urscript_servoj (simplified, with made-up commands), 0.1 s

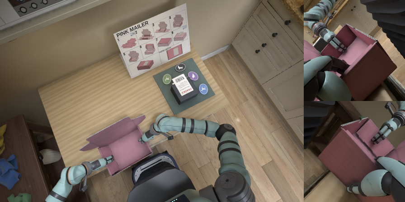R joints 31 39 -51 105 92 -69 -23, 343 -61 884, 0 6 -100, -4 100 6, 5, tips 13 43 104, 18 60 104, 4 61 105. L joints 31 68 -57 115 -96 49 112, 326 189 910, 0 -9 -100, -5 99 -9, 62, tips 13 -2 105, 18 -77 105, 3 -77 105. Torso joints 351. Base. Camera 262 -54 1940, 24 -12 -96, -45 -89 0
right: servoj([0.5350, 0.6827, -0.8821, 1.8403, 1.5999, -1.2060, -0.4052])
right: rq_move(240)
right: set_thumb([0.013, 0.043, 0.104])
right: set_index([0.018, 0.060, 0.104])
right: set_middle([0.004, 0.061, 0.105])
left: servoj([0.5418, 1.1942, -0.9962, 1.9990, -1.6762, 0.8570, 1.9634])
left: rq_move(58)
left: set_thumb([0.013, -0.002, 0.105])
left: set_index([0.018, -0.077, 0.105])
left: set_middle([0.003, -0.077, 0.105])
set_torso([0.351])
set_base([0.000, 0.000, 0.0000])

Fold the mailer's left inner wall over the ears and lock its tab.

right: servoj([0.5227, 0.6760, -0.8815, 1.8203, 1.6035, -1.1953, -0.4374])
right: rq_move(255)
right: set_thumb([0.015, 0.056, 0.098])
right: set_index([0.018, 0.054, 0.103])
right: set_middle([0.004, 0.059, 0.104])
left: servoj([0.5491, 1.1940, -1.0060, 1.9947, -1.6973, 0.8637, 1.9750])
left: rq_move(63)
left: set_thumb([0.013, -0.001, 0.104])
left: set_index([0.018, -0.076, 0.105])
left: set_middle([0.004, -0.074, 0.105])
